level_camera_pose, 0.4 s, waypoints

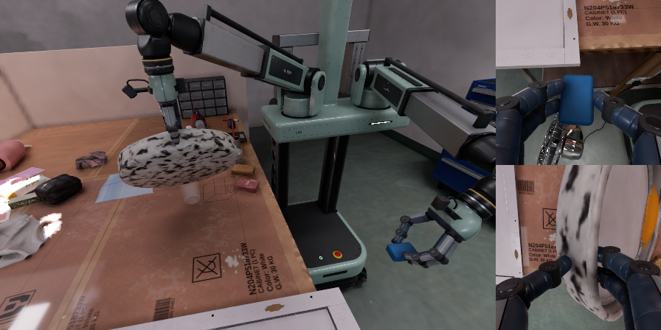R -191 209 511, -1 100 3, -31 -3 95, 12, tips 0 -15 144, 12 14 146, -12 13 147. L 337 439 341, -68 73 -3, -5 0 100, 28, tips 0 22 145, 12 -21 146, -12 -24 146. Camera 601, -3 51 86, 100 5 0
R452552378499600503469497595012t500500500i500500500m500500500 L584610335432573497495500600028t500500500i500500500m500500500

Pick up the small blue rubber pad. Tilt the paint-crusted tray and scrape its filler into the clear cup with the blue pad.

R451549381500600500469500595000t500517494i500477487m500475485 L584610335432573497495500600013t500482493i500511497m500521492
